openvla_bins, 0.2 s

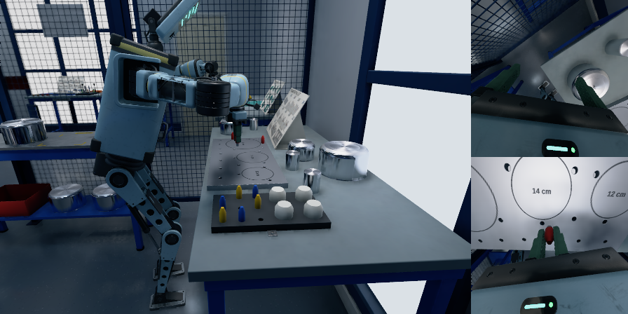R 8 -76 1070, 2 94 34, 30 32 -90, 16. L -124 -382 1689, 13 88 46, 73 23 -64, 110. Base. Camera 406, -1 -94 -34

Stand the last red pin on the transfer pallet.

123 115 164 128 128 128 1 128 128 128 128 128 128 255 128 128 128
